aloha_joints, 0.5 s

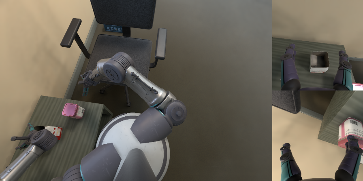R joints 114 -13 23 79 -111 0 -33, 442 50 161, 46 43 -78, -87 41 -28, 83, tips 0 -61 90, 8 60 90, -8 60 91. L joints 130 72 28 137 24 93 29, 324 360 244, 59 65 -47, 74 -67 0, 83, tips 0 50 96, 8 -49 97, -8 -49 97. Torso joints 10. Camera 25 -33 813, 29 -22 -93, -60 -80 0
[2.269, 1.263, 0.495, 2.387, 0.412, 1.626, 0.509, 1.00, 0.000, 0.050, 0.096, 0.008, -0.049, 0.097, -0.008, -0.049, 0.097, 1.985, -0.226, 0.406, 1.370, -1.932, 0.008, -0.581, 1.00, 0.000, -0.061, 0.090, 0.008, 0.060, 0.090, -0.008, 0.060, 0.091, 0.010]

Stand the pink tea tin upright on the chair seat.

[2.267, 1.263, 0.494, 2.386, 0.409, 1.625, 0.512, 1.00, 0.000, 0.050, 0.096, 0.008, -0.049, 0.097, -0.008, -0.049, 0.097, 1.926, -0.291, 0.832, 1.440, -1.964, -0.448, -0.227, 1.00, 0.000, -0.061, 0.090, 0.008, 0.059, 0.091, -0.008, 0.060, 0.091, 0.011]
